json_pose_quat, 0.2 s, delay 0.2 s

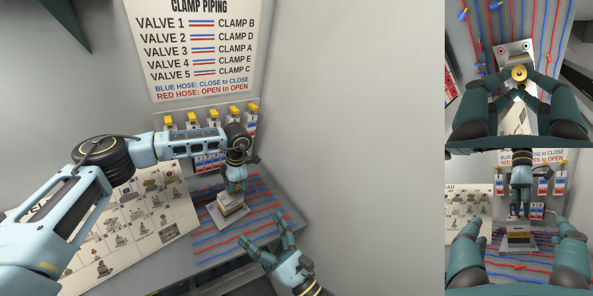R 357 -65 1011, 77 64 7, 64 -77 0, 112, tips 19 -66 131, 19 66 131, -19 66 131, -19 -66 131. L 488 30 1007, 0 0 -100, -88 -48 0, 20, tips 18 18 131, 19 -18 131, -19 -8 131, -19 3 131. Base. Camera 138 13 1468, 77 12 -62, 16 -99 0
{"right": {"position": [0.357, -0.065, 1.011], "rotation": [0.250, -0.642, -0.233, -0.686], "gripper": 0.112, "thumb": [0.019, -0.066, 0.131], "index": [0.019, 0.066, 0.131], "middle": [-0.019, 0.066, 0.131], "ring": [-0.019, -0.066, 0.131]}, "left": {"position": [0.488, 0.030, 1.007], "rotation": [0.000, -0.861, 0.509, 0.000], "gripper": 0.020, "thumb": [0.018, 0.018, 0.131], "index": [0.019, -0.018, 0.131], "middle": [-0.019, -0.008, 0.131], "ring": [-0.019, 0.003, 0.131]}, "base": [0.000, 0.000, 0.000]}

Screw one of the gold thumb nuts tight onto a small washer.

{"left": {"position": [0.499, 0.032, 1.008], "rotation": [0.000, -0.667, 0.745, 0.001], "gripper": 0.005, "thumb": [0.018, 0.010, 0.128], "index": [0.019, -0.003, 0.125], "middle": [-0.019, 0.007, 0.124], "ring": [-0.019, -0.010, 0.123]}}
